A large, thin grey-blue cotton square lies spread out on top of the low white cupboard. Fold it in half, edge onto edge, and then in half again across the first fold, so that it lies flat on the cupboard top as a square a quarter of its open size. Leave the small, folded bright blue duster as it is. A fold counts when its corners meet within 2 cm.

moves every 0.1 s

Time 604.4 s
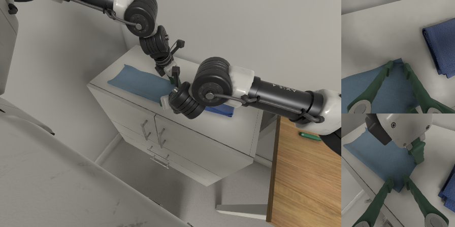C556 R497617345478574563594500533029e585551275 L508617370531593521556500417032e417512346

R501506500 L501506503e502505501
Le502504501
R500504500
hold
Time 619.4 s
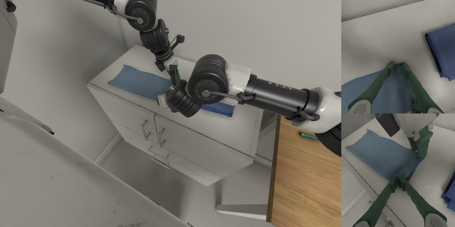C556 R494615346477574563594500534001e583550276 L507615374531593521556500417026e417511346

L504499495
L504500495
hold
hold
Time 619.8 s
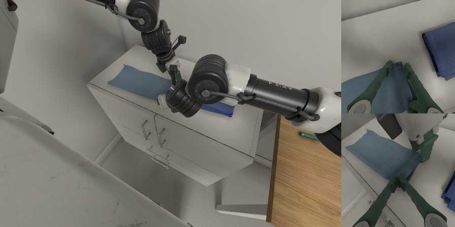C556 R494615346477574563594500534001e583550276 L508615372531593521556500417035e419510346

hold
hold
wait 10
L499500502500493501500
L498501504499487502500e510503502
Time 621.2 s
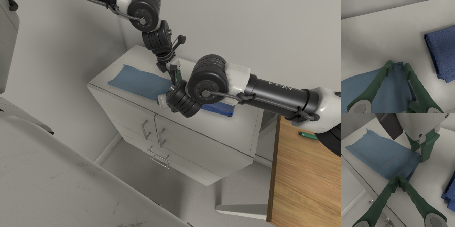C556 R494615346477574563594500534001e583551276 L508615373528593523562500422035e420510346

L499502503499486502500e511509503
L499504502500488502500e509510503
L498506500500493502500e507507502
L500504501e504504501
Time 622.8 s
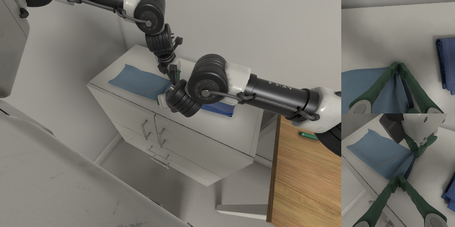C556 R494615346477574563594500534001e583550276 L506618376523594525573501431005e422515347

L496504503
L496504503
L497502502
L498500501
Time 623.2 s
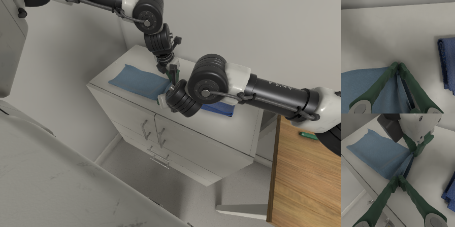C556 R494615346477574563594500534001e583550276 L505618377523594526573501431003e421515347

L499496501
L500493500
hold
L500498500
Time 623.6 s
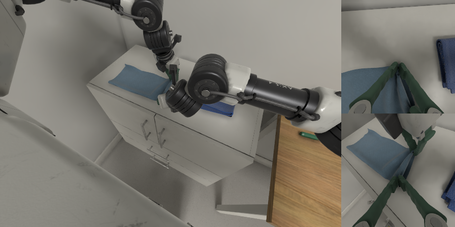C556 R494615346477574563594500534001e583550276 L504616377523594526573501431003e420513347

hold
hold
hold
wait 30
R514484493500500501500 L515485493498501498500
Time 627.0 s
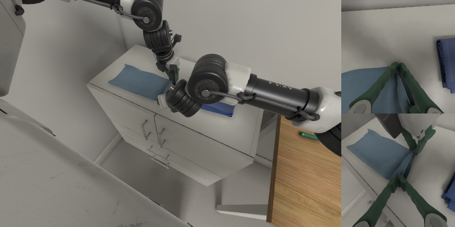C556 R494615346477574563594500534001e583550276 L504616377523594526573501431003e420513346

R528469486500500502500 L529469487497501495500e509488498
R533464485500499503500 L533463485497501494500e507489498
R529468486500499503500 L529468486496501493500
R524471489500499503500 L524472489496502493500
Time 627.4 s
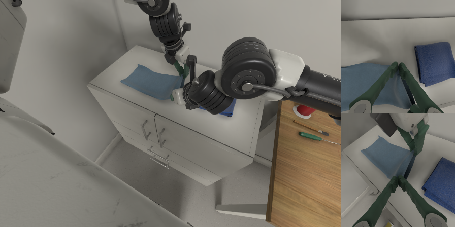C556 R506601340474573564594504534001e597544272 L517603371531593521571492430003e423509346

R520474490500499502500 L521473491496502493500
R518476491500499502500 L518475492496501494500
R515477492500499503500 L516477492496501494500
R512480494500499503500 L514480493497502493500
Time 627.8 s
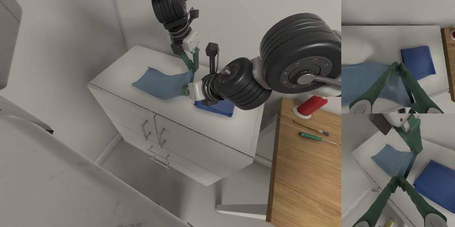C556 R514591336470571564593507536001e608540266 L525591367540590515569481430003e423505345

R510483496500499503500 L511483495497501493500
R508485496500499503500 L509485496496501493500e489506501
R507487496500499503500 L508486497496501493500
R505490497500498503500 L506489497496502493500
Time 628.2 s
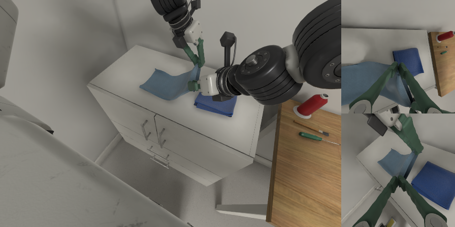C556 R518584334466569563592511537001e614538262 L530584365549586510565471430003e419507345

R503491499500498503500 L504491498496502493500
R502494499500499503500 L503494499496501493500
R501496499 L502496499497501494500
R499498500501499502500 L500498500497501495500
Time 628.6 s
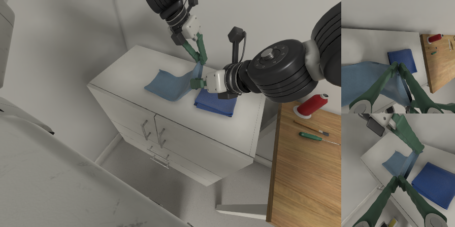C556 R519581333462568563591515539001e617538260 L531581364558582504560461430003e414509345

R496500502 L498500501
R492504504500500501500 L492503504
R486506506 L486506506500500499500
R480509509 L480509509
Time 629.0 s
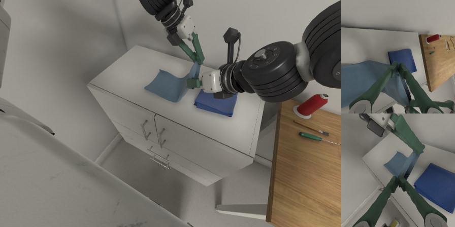C556 R516582335461567563590516539001e614540262 L528582366560580502559458431003e409511344

R476511511 L476512511
R473514512 L474514512e479512497
R473514512e476505514 L474515512
R483509508 L483510508
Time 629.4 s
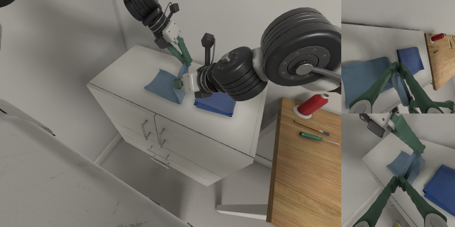C556 R504587340461567563590516539001e604543268 L517588370560580502558458431003e400515343

hold
L501500499500500501500
hold
L500500501
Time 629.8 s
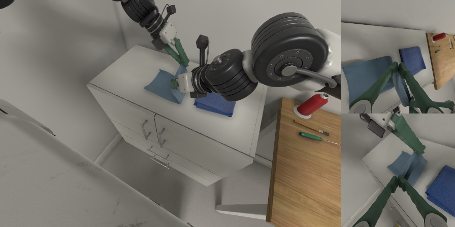C556 R503588341461567563591516539001e603543269 L515589371560580502559458431003e399516343

hold
L500500500
hold
hold
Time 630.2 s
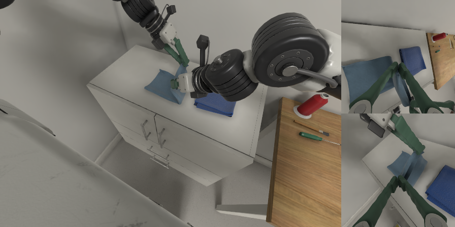C556 R503588341461567563591516539001e603543268 L515589371560580502559458431003e399516343

hold
hold
hold
R491508517 L497508515498501500500
R483516534 L493516529497501500500
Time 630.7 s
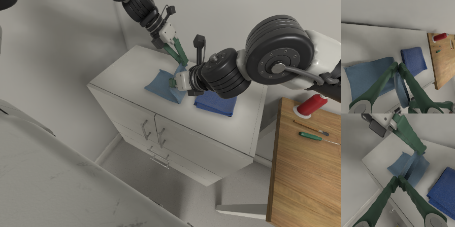C556 R501590346461567563590516539001e601544270 L514591376560580500558457431003e400516344

R479522537 L489522531496501500500
R477522531 L486523526496501500500
R476523523 L481523520496501500500
R475525517 L477525516495501501500e502514503
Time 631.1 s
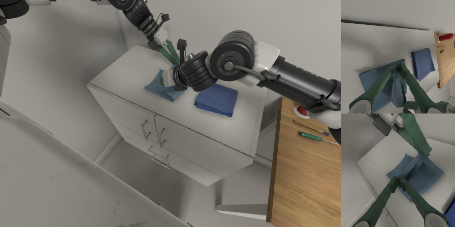C556 R491601358461567562590516539001e589549274 L507601386560580493557452433003e403520345

R475526514 L476525514495501501500
R477526513 L477525513496502500500
R480522511 L480522511497501500500
R483517509 L483518509498500501500
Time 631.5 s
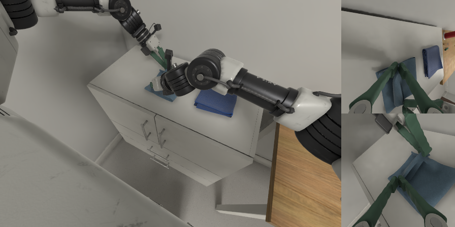C556 R481611364461567563590516539001e578555276 L498612391559580487556448435003e404526345

R486513507 L486513507
R489510505e487510501 L489510506
R494505503e493509500 L494505503
hold
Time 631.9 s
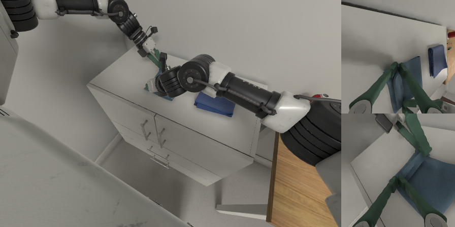C556 R477614365461567563591516539000e572558276 L494615393559580487556448435003e404528345

hold
hold
R500501500
hold
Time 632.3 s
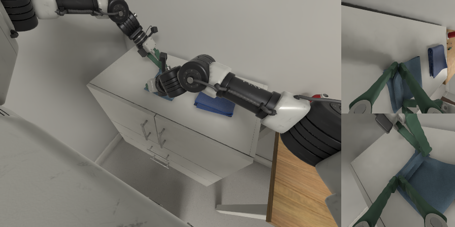C556 R477614365461567563591516539000e572558276 L494615393559580487556449435003e403527345

hold
hold
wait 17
R500498500 L500498500
R503489499 L502489499501500500500
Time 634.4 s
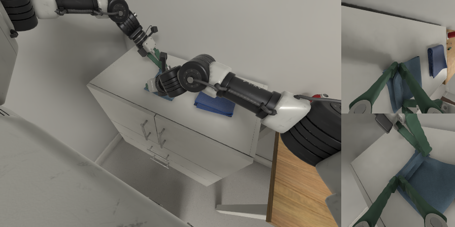C556 R477613365461567563591516539000e572558276 L494614393559580487556449435003e403527345

R506479497 L505479497503500499500
R509474495 L508475495504499499500
R510473494 L509475494503499500500
R514473492 L513475493503499500500
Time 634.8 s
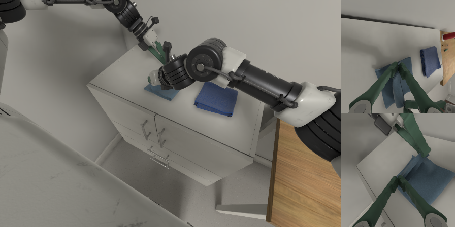C556 R481602363461567563591516539000e577553277 L498603391559580492557452433003e400522344

R518472491 L516476492503499500500
R520475490 L518479490503499500500e500494500
R522479489 L518481490503499499500
R522486488 L517487491503499499500
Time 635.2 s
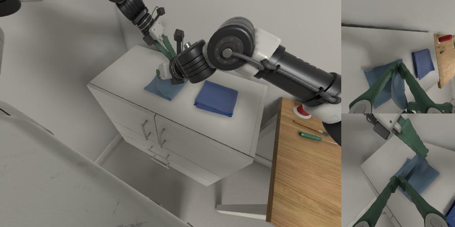C556 R491592358461567563591516539000e586548275 L506594387560580498558455432003e400519343

R522491489 L517490492503499499500
R523494488 L516493492503499499500
R523497488 L515495492503499500500
R514498493 L509497495
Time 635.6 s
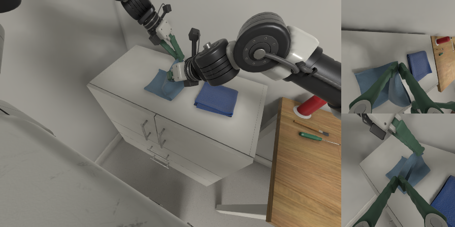C556 R500590353461567563591516539000e596548272 L512592384560580502559458431003e401517344

hold
L499500500
hold
L500500500
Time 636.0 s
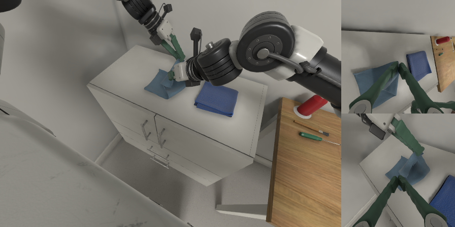C556 R501589353461567563591516539000e597547271 L512592383560580502559458431003e402517343

hold
hold
R500501500
hold
hold
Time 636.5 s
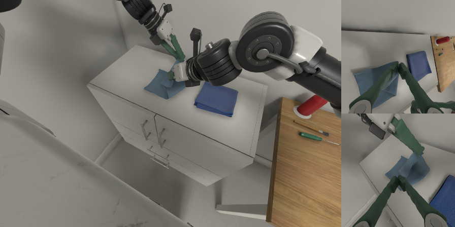C556 R500590353461567563591516539000e597548271 L512592383560580502559458431003e402517344

R505501502502493499510 L500495500
R509502504503485498520 L500491500
R511503504504482498500 L501489500
R511503503504482498523 L500489500
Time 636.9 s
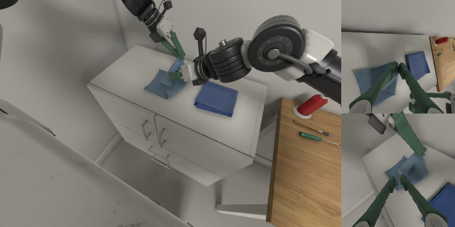C556 R504591354452566558583512555019e602548268 L512589383560580502559458431003e402515343

R511503504504483498500 L500489500
R510502504504483498511 L500489500
R511503503504482498500 L500489500
R511503504504482498512 L500489500e499500500
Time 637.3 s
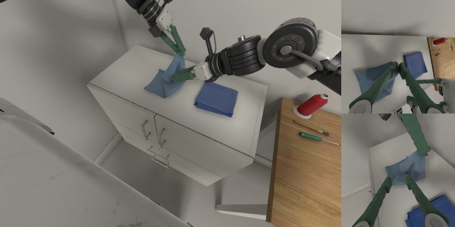C556 R508592356440565547565505576040e606548266 L512584383560580502559458431003e402513343

R511503504503483498500 L500489500e499500500
R510502503503484498500 L499491500e499495499
R506501502502490499500 L500494500
L501498500
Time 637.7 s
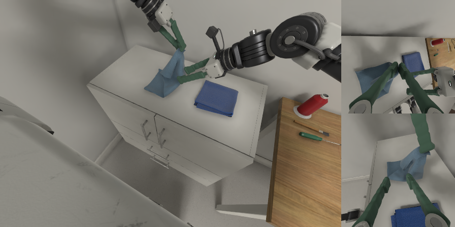C556 R512593357432564536547500588050e606544267 L512580383560580502559458431003e402511342

hold
hold
hold
hold
hold
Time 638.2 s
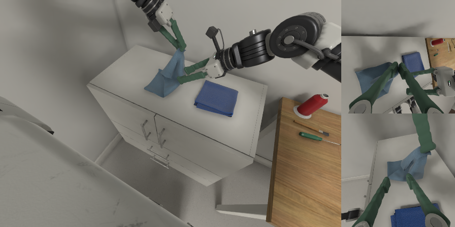C556 R512593357432564536547500588050e606544267 L512580383560580502559458431003e402511342

R507502502495502504497 L506499497
R513504504490505509493 L512497494
R516506504488506511500 L515496492
R516506504488506510495 L515496492
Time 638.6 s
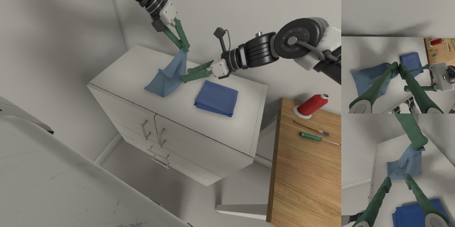C556 R517594359428561533551516584043e606547266 L516579381560580502559458431003e404510343

R515505505488506510500 L513496492
R514504505489506510500 L512496493
R509503503493504506500 L508498496
hold
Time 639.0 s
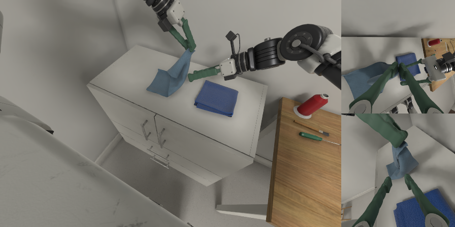C556 R523596360423556530555535576040e606550266 L521577379560580502559458431003e408509343

R499500500
hold
hold
L500500500
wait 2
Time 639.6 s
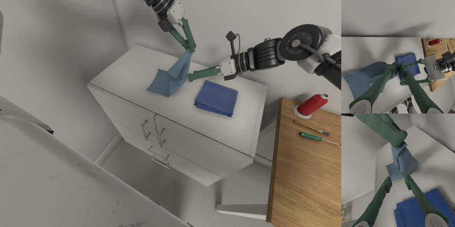C556 R522596360423556530555535576040e606550266 L521577378560580502559458431003e408509343

R495501501500504501500 L494502507
R491502502499507502500 L488505513
R489504503498508502500 L485506516e492506500
R489503504498509502497 L485506516e494506500
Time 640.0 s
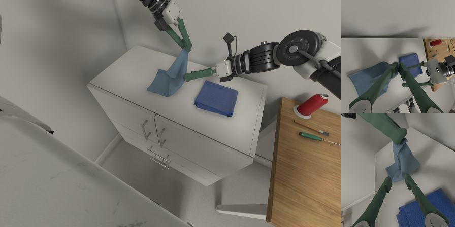C556 R519597361424555535560538571040e606554265 L517579383560580502558458431003e406510343

R488503503499509502500 L485507515e494505500
R489503502499508502500 L486507515e495504500
R489502502499508502500 L486506515e495503500
R490502503499508502500 L486506515e496503500
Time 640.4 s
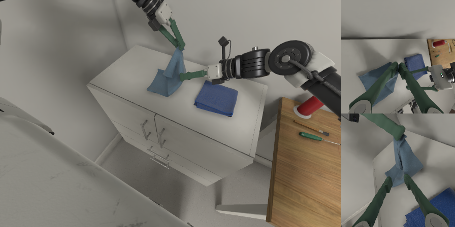C556 R514598362428554543567541562037e606560263 L511582390560580502558457431003e404512343

R494501502499505502500 L491504509
R498501500 L497501503501500500500
hold
hold
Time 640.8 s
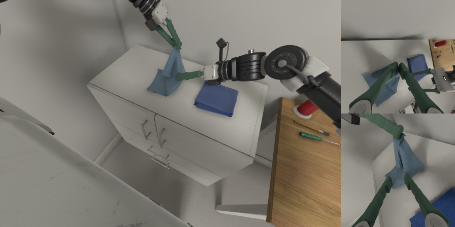C556 R513598363429553546569543558037e606562263 L508582392560580502558458431003e403513343

hold
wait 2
R500500500
hold
R499500500500501500506
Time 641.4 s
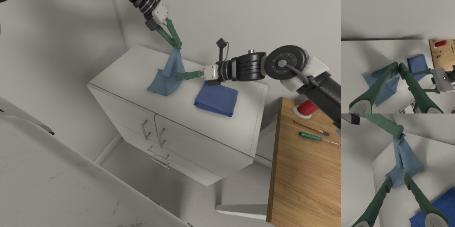C556 R513598363429553546569543558037e606562263 L509582392560580502558458431003e403513343

R493501496501506498500
R487501492503512496512
R484500491503515495500
R484499493503516495506
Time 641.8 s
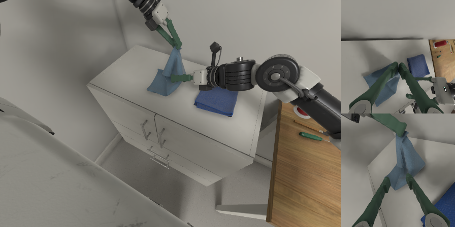C556 R507598360442555560581536546051e606566261 L509582392560580502558458431003e403513343

R484500497503515495500
R485501500503515495507
R485500503504516495500
R486500505504516495504
